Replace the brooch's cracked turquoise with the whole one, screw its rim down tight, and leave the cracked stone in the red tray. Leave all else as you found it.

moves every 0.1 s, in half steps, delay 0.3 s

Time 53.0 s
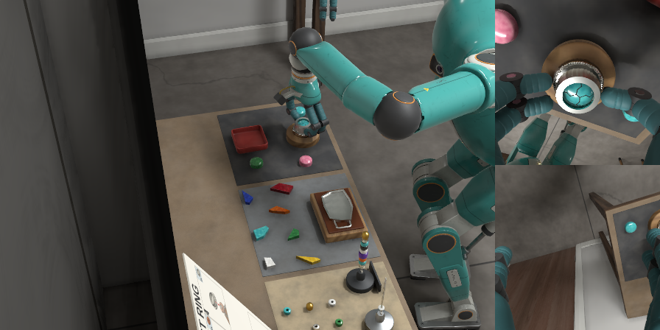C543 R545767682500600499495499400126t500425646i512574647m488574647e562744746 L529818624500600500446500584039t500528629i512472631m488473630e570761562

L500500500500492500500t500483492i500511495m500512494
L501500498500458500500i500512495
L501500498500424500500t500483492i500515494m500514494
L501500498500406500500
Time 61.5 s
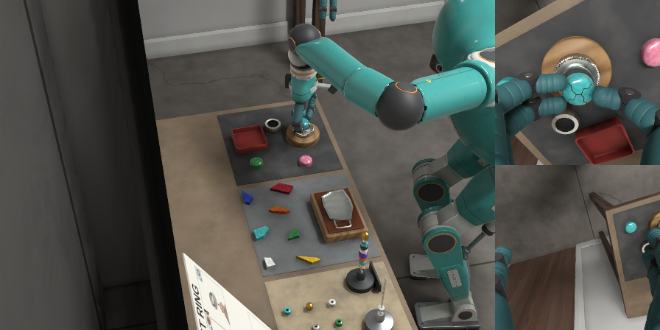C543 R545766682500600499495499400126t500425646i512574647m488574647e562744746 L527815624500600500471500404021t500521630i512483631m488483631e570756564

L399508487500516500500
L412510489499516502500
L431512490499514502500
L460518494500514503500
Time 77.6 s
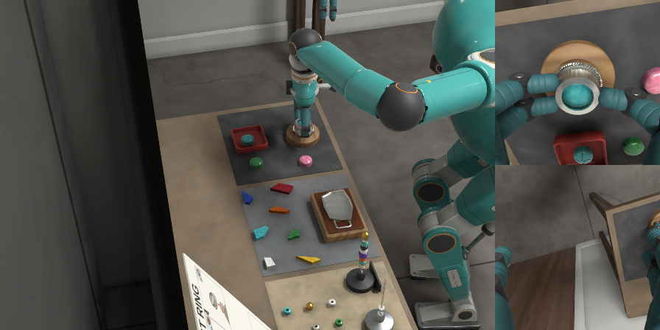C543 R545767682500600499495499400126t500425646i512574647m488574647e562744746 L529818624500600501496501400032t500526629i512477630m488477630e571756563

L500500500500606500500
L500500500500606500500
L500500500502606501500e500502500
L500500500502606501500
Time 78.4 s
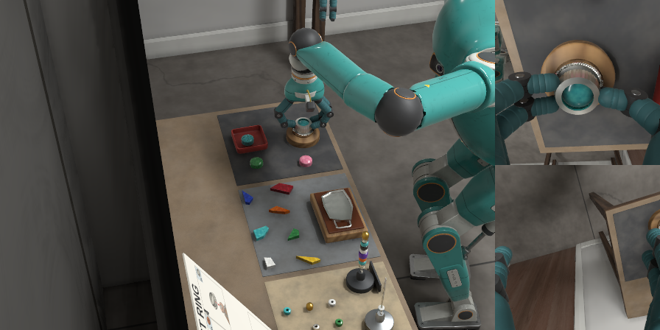C543 R545767682500600499495499400126t500425646i512574647m488574647e562744746 L529818624500600500400500501032t500526629i512477630m488477630e570759563

L502500501503606500500
L502500501502606501500
L502500501500606500500
L502500501500606500500
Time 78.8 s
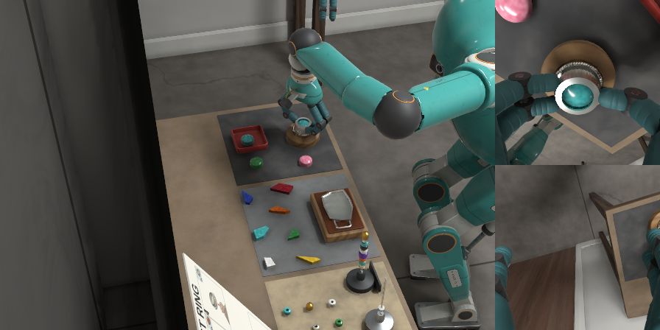C543 R544767682500600499495499400126t500425646i512574647m488574647e562744746 L528818624500600500430500572032t500526629i512477630m488477631e570761562

L502500501501606498500e498506499
L502500501503606500500
L502500501503606500500
L502500501502606501500e500504500
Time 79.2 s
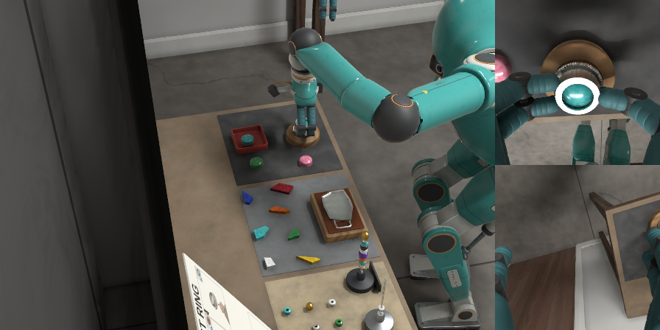C543 R544767682500600499495499400126t500425646i512574647m488574647e562744746 L528818624500600500502500600032t500526629i512477630m488477631e569763562

L502500501500606500500
L502500501501606498500
L502500501501606498500
L502500501501606498500e501500498
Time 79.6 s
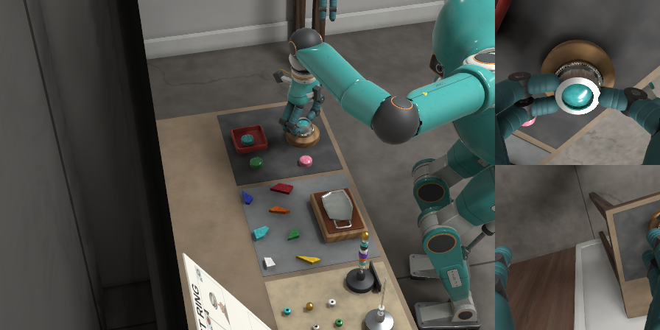C543 R544767682500600499495499400126t500425646i512574647m488574647e562744746 L528818624500600500565500576032t500526629i512477630m488477631e569764562

L502500501501606498500
L502500501501606498500
L500500500501606498500
L500500500501600498500
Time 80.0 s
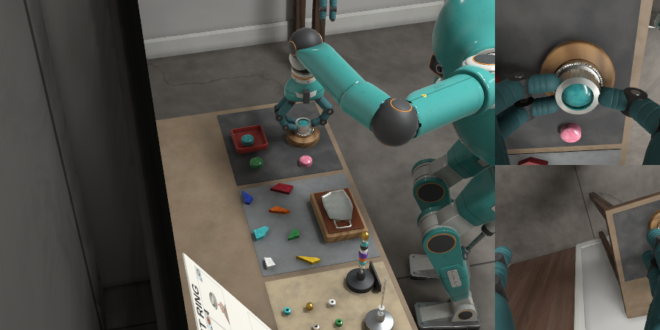C543 R544767682500600499495499400126t500425646i512574647m488574647e562744746 L528818624499600500600501498032t500526629i512477630m488477631e569765562

L500500500501562498500
L500500500500522500500
L500500500498504499500
hold
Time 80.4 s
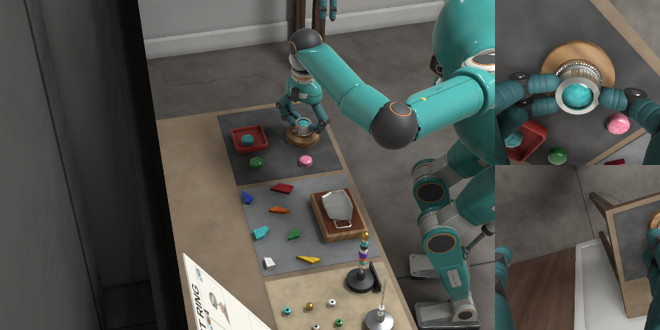C543 R545766682500600499495499400126t500425646i512574647m488574647e562744746 L528818624500600500577501436032t500526629i512477630m488477631e569767562

hold
Lt500487494i500512495m500512495
L500500500500498500500t500495499i500504499m500504499
Lt500501500i500499500m500499500
L500500500500490500500t500502500i500498500m500498500
L500500500498454499500t500503500i500496500m500496500e500488503
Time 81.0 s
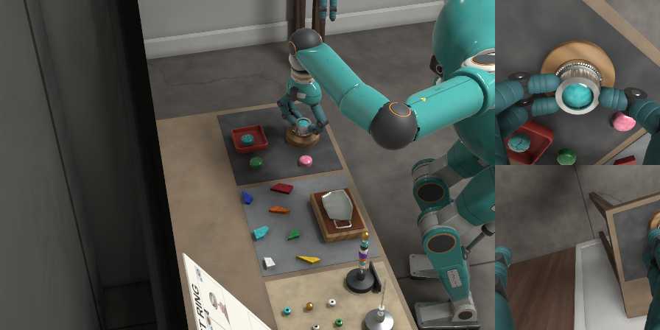C543 R545767682500600499495499400126t500425646i512574647m488574647e562744746 L528818624500600500570500429032t500526629i512477630m488477630e568767562

L500500500498414499500t500504500i500496500m500496500
L500500500500394500500t500506501i500494500m500494500
L500502500500392500500t500503500m500496500
L500500500498392499500i500497500
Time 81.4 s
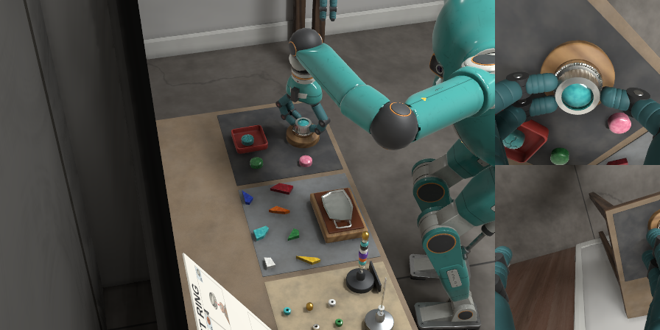C543 R545766682500600499495499400126t500425646i512574647m488574647e562744746 L529818624500600500580500440037t500529630i512475630m488474631e569766562

L500500500498392499500t500499499e502488501
L500500500499390502500
L500498500499390502500
L501500498500392500500
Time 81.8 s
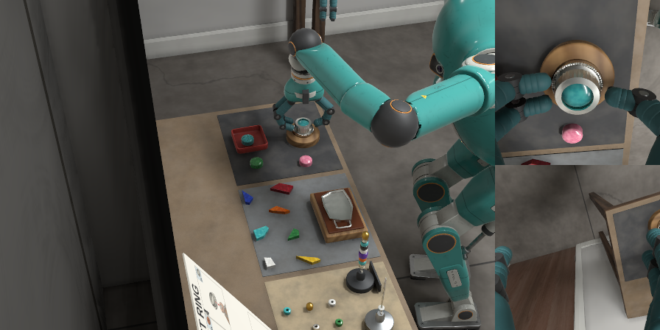C543 R545767682500600499495499400126t500425646i512574647m488574647e562744746 L528818624500600500599500515047t500533630i512469631m488469631e569766562

L500500500500392500500
L500500500498390499500e502490501
L500500500498390499500
L500500500499390502500
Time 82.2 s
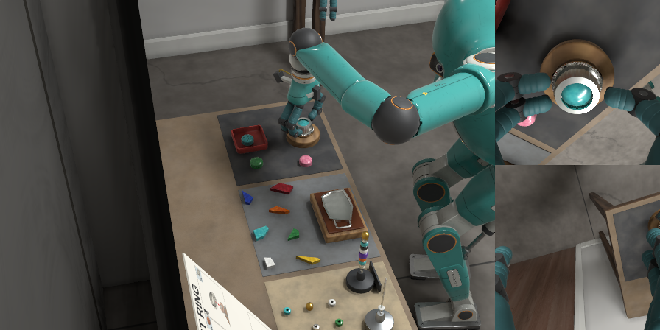C543 R545767682500600499495499400126t500425646i512574647m488574647e562744746 L529818624500600500558500582046t500532629i512469631m488469631e569764562

L500500500499390502500
L500500500498392499500e502490501
L500500500498392499500
L499500502499390502500
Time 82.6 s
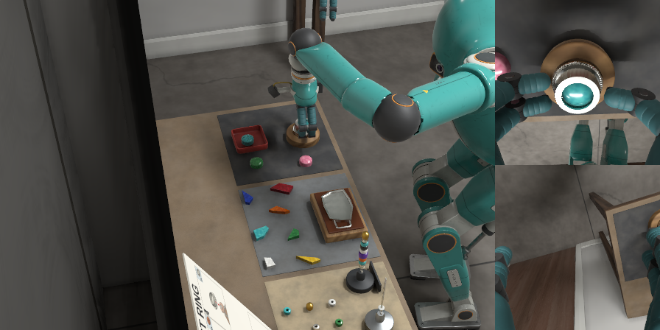C543 R545767683500600499495499400126t500425646i512574647m488574647e562744746 L529818624500600500480500598046t500532629i512469631m488469631e570762562

L500500500499390502500e502492501
L500500500500392500500
L500500500500392500500
L500500500498390499500e502492501
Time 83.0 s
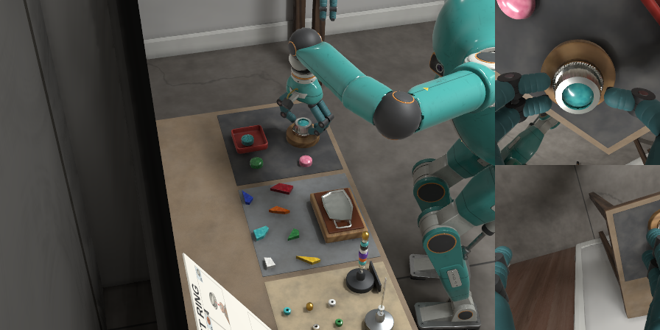C543 R545767682500600499495499400126t500425646i512574647m488574647e562744746 L529818624500600500415500553046t500532629i512469631m488469631e570761562

L500498500498398499500
L500500500500436500500
L500500500500476500500
hold
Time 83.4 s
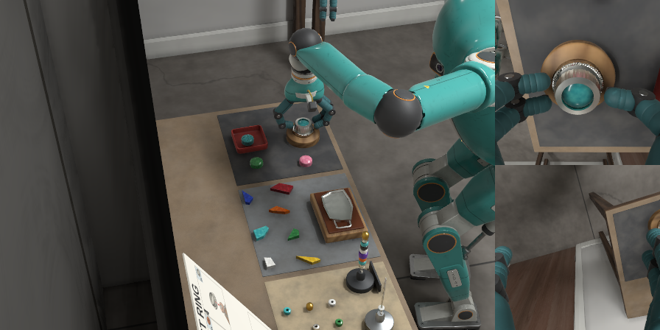C543 R544767682500600499495499400126t500425646i512574647m488574647e562744746 L529818624500600500403500475046t500532629i512469631m488469631e570759563

hold
Lt500494500i500504500m500504500
L500500500500502500500t500493500i500511500m500511500
L500502500i500511500
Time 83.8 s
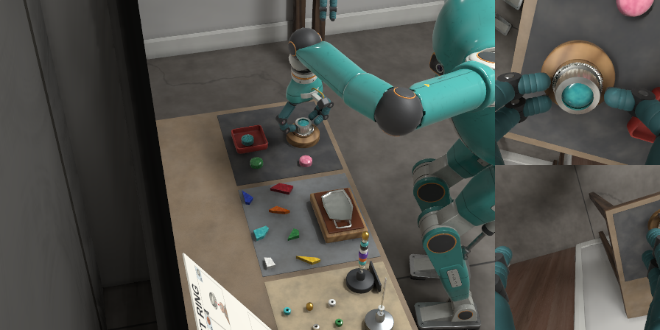C543 R545766682500600499495499400126t500425646i512574647m488574647e562744746 L529818624500600500414500448046t500532629i512469631m488469631e570759563

L500502500500502500500t500501500i500505500m500505500
Lt500498499i500501499m500502499
L500502500500510500500t500490496i500506497m500507496
L498502499500548500500t500483492i500512494m500512493
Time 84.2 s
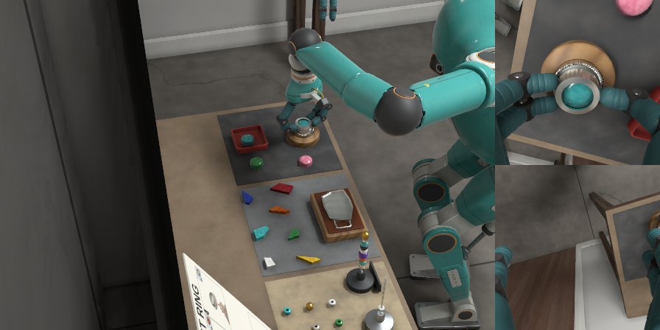C543 R545766682500600499495499400126t500425646i512574647m488574647e562744746 L529818624500600500414500449034t500528630i512476631m488476631e570759563

L500500500502586501500t500483492i500514494m500514493e500502500
L500500500502606501500t500482492i500515493m500516493
L500500500500610500500
L500500500500610500500
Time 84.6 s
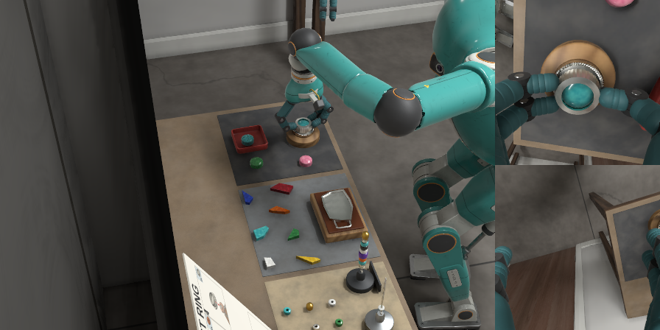C543 R544767682500600499495499400126t500425646i512574647m488574647e562744746 L529819624500600500404500472033t500527629i512476630m488477630e570759563

L500500500501610498500e500500500
L500500500503610500500
L500500500502610501500
L500500500500610500500
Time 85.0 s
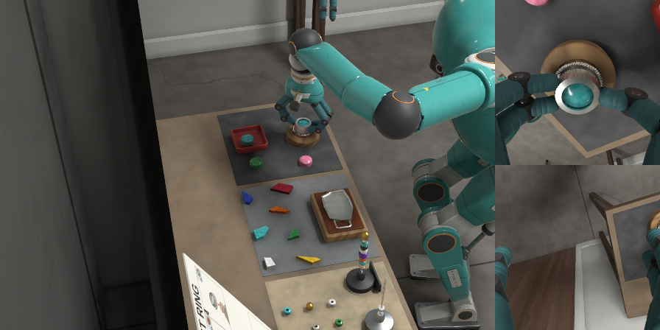C543 R544767682500600499495499400126t500425646i512574647m488574647e562744746 L529819624500600500413500550033t500526629i512476630m488477631e570761562

L500500500500610500500
L500500500501610498500e498506499
L500500500503610500500
L500500500503608500500
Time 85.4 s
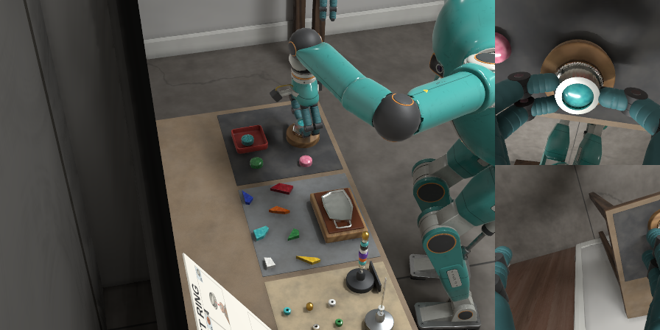C543 R545766682500600499495499400126t500425646i512574647m488574647e562744746 L528818624500600500477500597033t500526629i512476630m488477631e569762562

L500500500502608501500e500504500
L502500501500610500500
L502500501501610498500
L500500500501612498500
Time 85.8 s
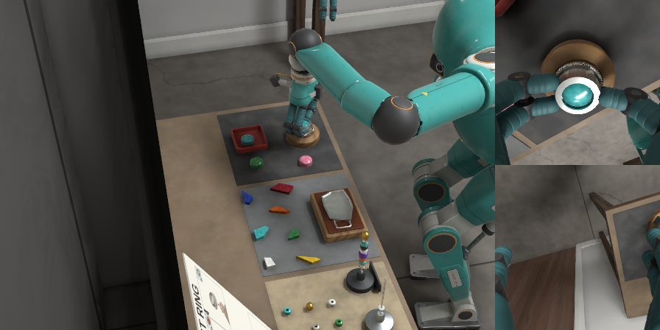C543 R545767682500600499495499400126t500425646i512574647m488574647e562743746 L528818624500600500555500584033t500526629i512476630m488477631e569764562

L500500500503610500500e500500500
L500500500501610498500
L500500500501610498500
L502500501501610498500
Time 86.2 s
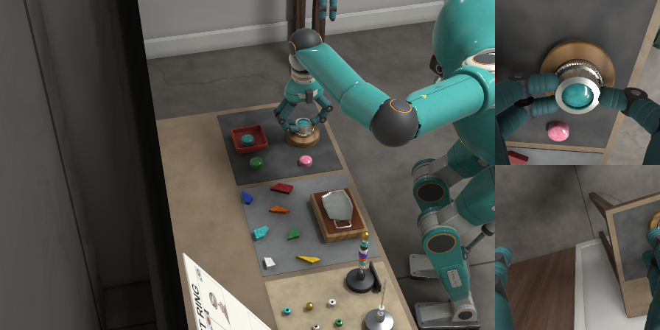C543 R545766682500600499495499400126t500425646i512574647m488574647e562744746 L528819624500600500599500517033t500526629i512476630m488477631e569765562

L502500501500602500500
L502500501500564500500
L500500500501524498500
hold
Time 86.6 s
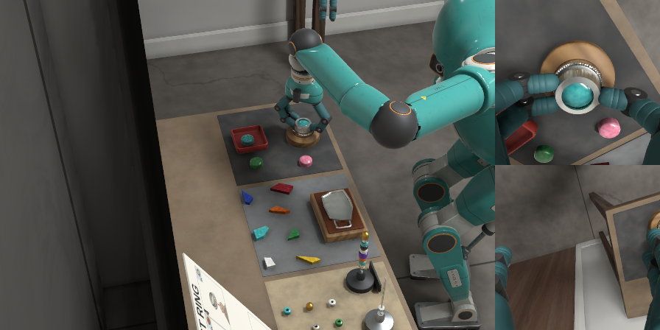C543 R544767682500600499495499400126t500425646i512574647m488574647e562744746 L528819624500600500580500440033t500526629i512476630m488477631e569766562

hold
Lt500486494i500512495m500512495
Lt500495498i500504499m500504499
L502500501498498499500t500501500i500499500m500499500
L502500501498490499500t500502500i500498500m500498500
L500500500500454500500t500504500i500496500m500497500e502492501
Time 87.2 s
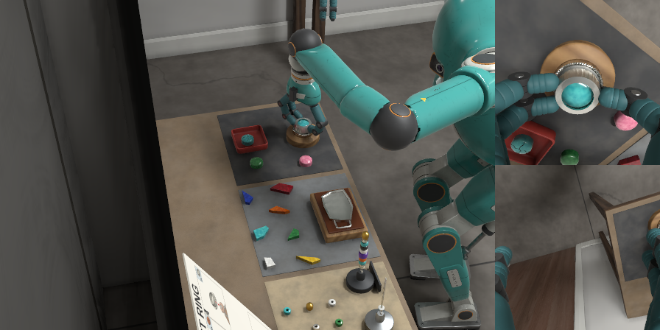C543 R545767682500600499495499400126t500425646i512574647m488574647e562744746 L528819624500600501567500426033t500526629i512476631m488477631e569767562

L500500500499414502500t500504500i500495500m500496500
L500500500497394500500t500506501i500495500m500494500
L500500500500390500500t500502500i500496500e502490501
L500500500500390500500m500497500
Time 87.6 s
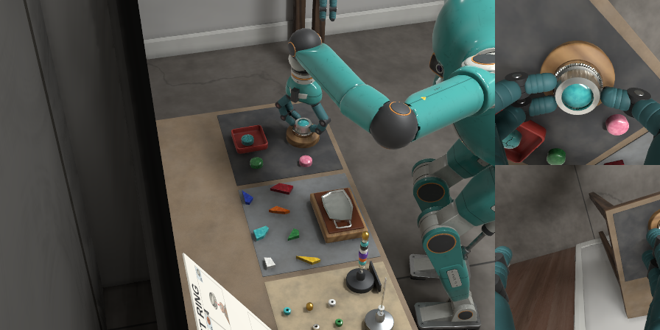C543 R544767682500600499495499400126t500425646i512574647m488574647e562744746 L529819624500600500583500444039t500530630i512474631m488474631e569767562

L500500500500390500500
L500500500498390499500
L498500499497390500500e502490501
L500500500499390502500
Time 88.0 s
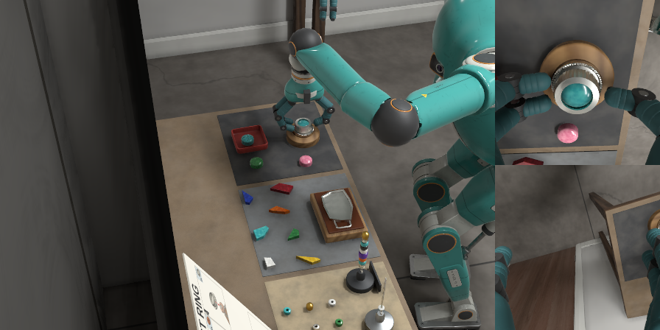C543 R545766682500600499495499400126t500425646i512574647m488574647e562744746 L529819624500600500598500521046t500533630i512469631m488469631e569765562

L500500500500390500500
L500500500500390500500
L500500500498390499500e502490501
L500500500498390499500
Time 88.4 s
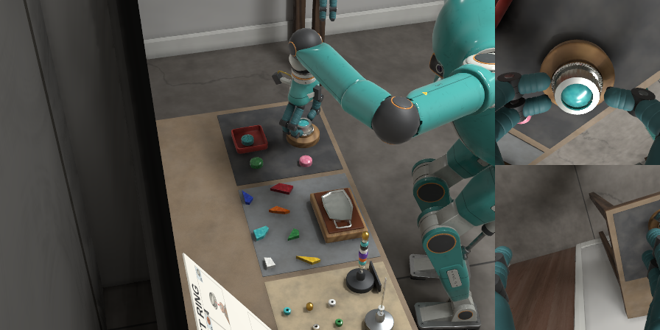C543 R544767683500600499495499400126t500425646i512574647m488574647e562744746 L529819624500600500551500586046t500532630i512469631m488469631e569764562

L500500500499390502500
L500500500499390502500
L500500500500390500500e503486502
L500500500498388499500
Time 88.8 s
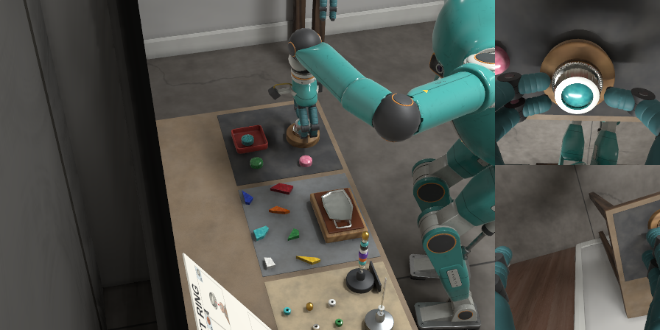C543 R545766682500600499495499400126t500425646i512574647m488574647e562744746 L529819624500600500482500598046t500532630i512469631m488469631e569762562

L500498500498388499500
L500498500500390500500
L500500500499390502500
L500502500497390500500e500490503
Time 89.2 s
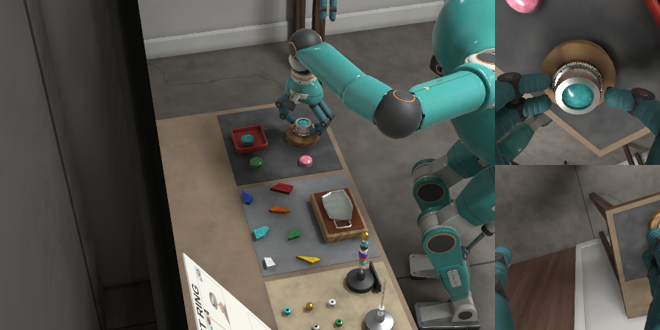C543 R545767682500600499495499400126t500425646i512574647m488574647e562744746 L529819624500600500410500545046t500532630i512469631m488469631e570760562

L500502500498398499500
L500500500500436500500
L500500500500476500500
hold
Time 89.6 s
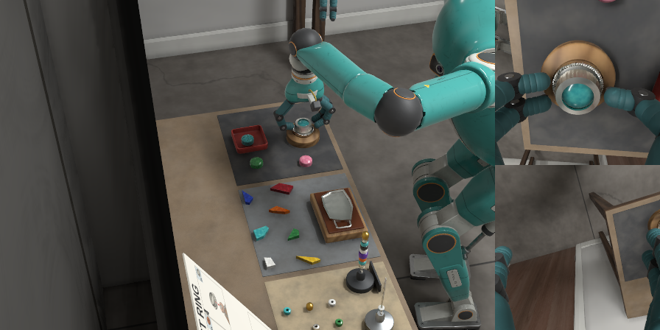C543 R545766682500600499495499400126t500425646i512574647m488574647e562744746 L529819624500600500406500466046t500532630i512469631m488469631e570759563

hold
L500500500500502500500t500497500i500504500m500503500
Lt500489500i500512500m500511500
L500500500500502500500t500493500i500511500m500511500
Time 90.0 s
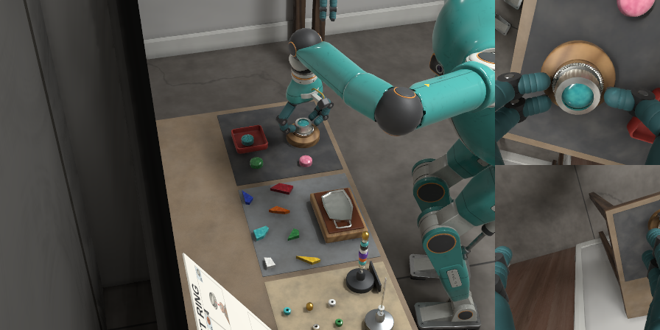C543 R545767682500600499495499400126t500425646i512574647m488574647e562744746 L529819624500600500415500448046t500532630i512469631m488469631e570759563

Li500505500m500506500
L500500500500502500500t500499498i500503498m500502498
L499500502500510500500t500491495i500508496m500507496
L499502502500548500500t500484492i500513493m500513493
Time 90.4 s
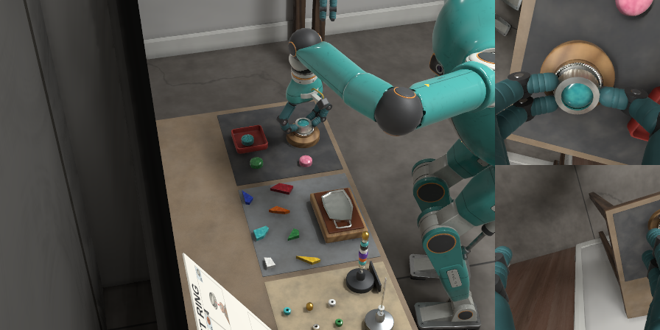C543 R544767682500600499495499400126t500425646i512574647m488574647e562744746 L529819624500600500414500449034t500527630i512476632m488476632e570759563

L500500500502588501500t500483491i500515493m500514493
L500498500503606500500t500482491i500516493m500515493e501502498
L500498500500608500500
L500498500500610500500t500482492
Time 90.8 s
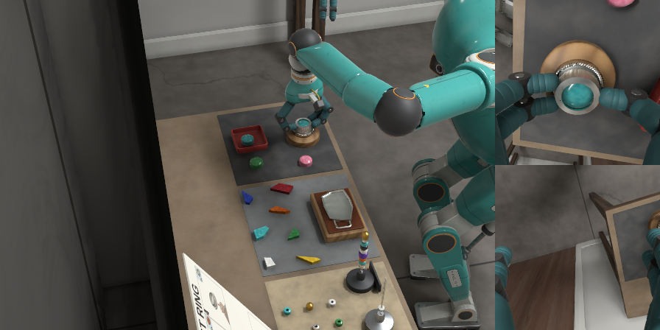C543 R545766682500600499495499400126t500425646i512574647m488574647e562744746 L529819624500600500404500471033t500526629i512477630m488476631e570759563

L500500500500610500500m500516493
L500500500502610501500
L500500500503610500500e500500500
L500500500501610498500
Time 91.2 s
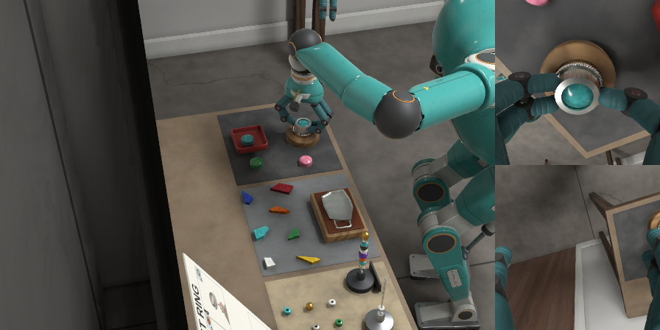C543 R545766682500600499495499400126t500425646i512574647m488574647e562744746 L528819624500600500413500550033t500526629i512476631m488476631e570760562

L500500500500610500500
L500500500502610501500
L500500500502610501500
L500500500502610501500e500502500
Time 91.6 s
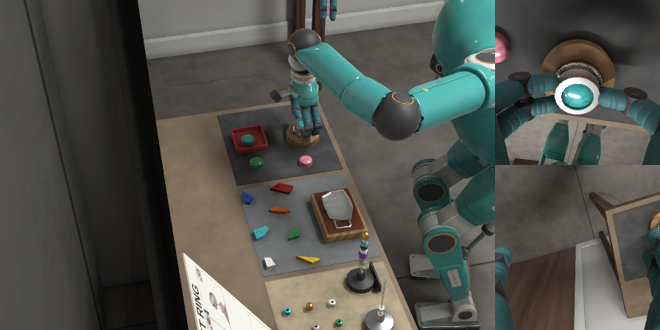C543 R545766682500600499495499400126t500425646i512574647m488574647e562744746 L528819624500600500477500597033t500526629i512476631m488476631e569762562

L500500500501610498500
L500500500501610498500
L500500500503610500500
L500500500503610500500
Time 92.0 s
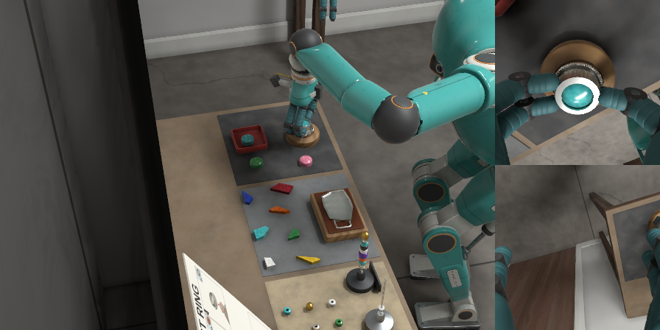C543 R545767682500600499495499400126t500425646i512574647m488574647e562744746 L528819624500600500546500589033t500526629i512477631m488476631e569763562

L500500500501610498500e499500502
L500500500500610500500
L500500500501610498500
L500500500501610498500
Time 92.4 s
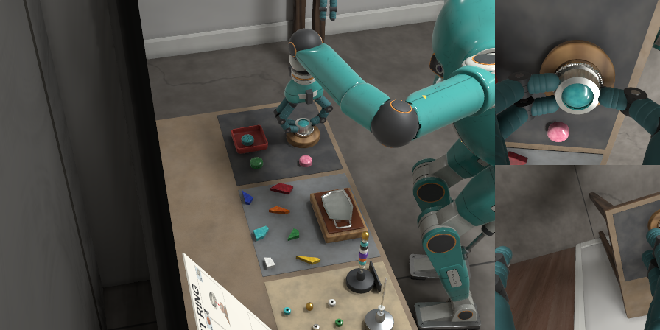C543 R545767682500600499495499400126t500425646i512574647m488574647e562744746 L528819624500600500598500517033t500526630i512477631m488476631e569766562

L500500500501602498500
L500498500500566500500
hold
hold
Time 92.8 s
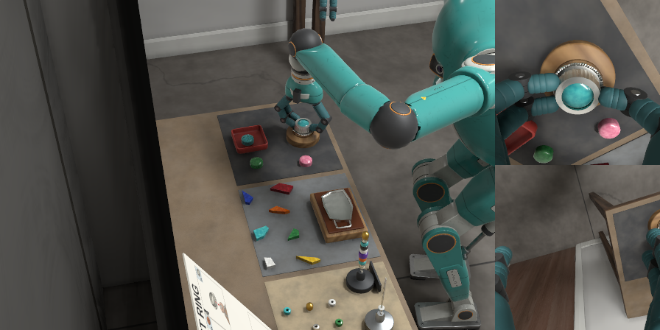C543 R545766682500600499495499400126t500425646i512574647m488574647e562744746 L528819624500600500580500441033t500526630i512477631m488477631e569767562

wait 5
Lt500491496i500509497m500508497
Lt500499500i500501500m500501500
L500498500501498498500t500502500i500499500m500499500
L500498500501490498500t500503500i500497500m500497500
L500500500500456500500t500504500i500496500m500496500e500490503
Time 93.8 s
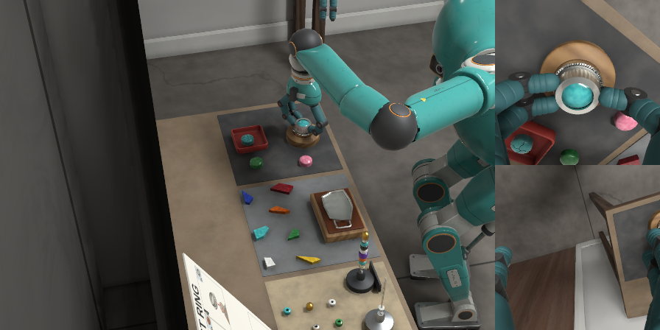C543 R545767682500600499495499400126t500425646i512574647m488574647e562744746 L528819624500600500568500426033t500526630i512477631m488476631e568767562

L500500500497418500500t500505500i500493500m500493500
L500500500498398499500t500504499m500495499
L500500500500394500500t500501499i500497499
L500500500500394500500e503490500
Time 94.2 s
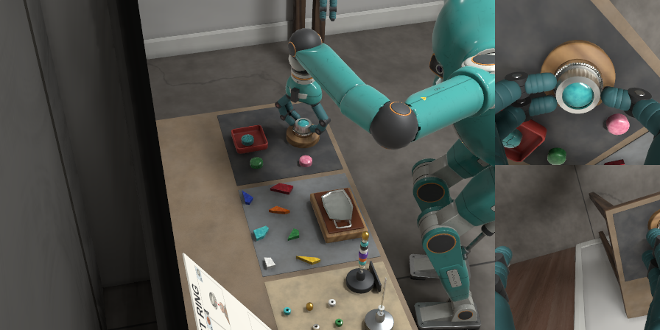C543 R545766682500600499495499400126t500425646i512574647m488574647e562744746 L528818624500600500582500443040t500530630i512473631m488473631e569767562

L500500500500396500500t500499500
L500500500498396499500
L500502500498394499500
L500500500499394502500e502492501
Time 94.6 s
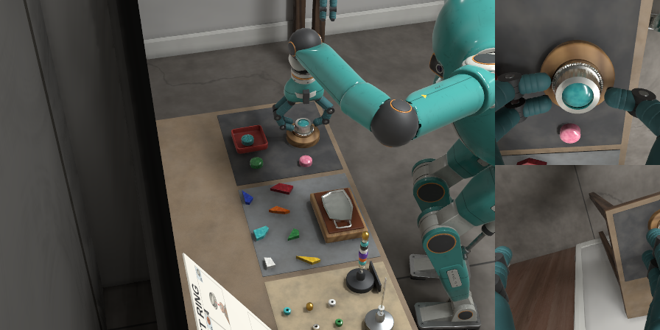C543 R544767682500600499495499400126t500425646i512574647m488574647e562744746 L528818624500600500600500508046t500533629i512469631m488469630e569765562

L500500500499394502500
L500498500500396500500
L500500500498396499500e502490501
L500500500498394499500
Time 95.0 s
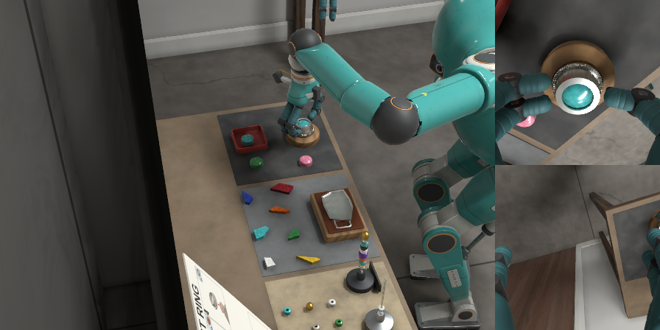C543 R544767682500600499495499400126t500425646i512574647m488574647e562744746 L528819624500600500557500582046t500532629i512469630m488469630e569764562

L500500500499394502500
L500500500499394502500
L500500500500394500500e502492501
L500500500500396500500
